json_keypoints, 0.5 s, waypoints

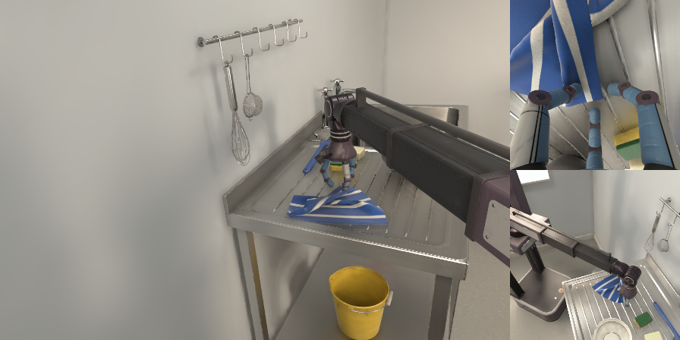R 897 -91 913, 0 0 -100, 98 -17 0, 45, tips 0 -30 146, 26 15 147, -26 15 147. Camera 48 365 1428, 89 -20 -42, -27 -96 -12
{"arm": {"points": [896.4, -91.4, 1032.5, 864.9, -85.7, 912.5, 928.4, -97.0, 912.6], "thumb": [0.0, -30.1, 146.4], "index": [26.2, 15.4, 146.9], "middle": [-26.2, 15.3, 147.0]}}

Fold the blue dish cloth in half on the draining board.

{"arm": {"points": [896.8, -91.3, 1027.8, 865.1, -85.6, 907.7, 928.8, -96.9, 907.8], "thumb": [0.0, -30.2, 146.8], "index": [26.3, 15.3, 146.9], "middle": [-26.3, 15.3, 147.0]}}
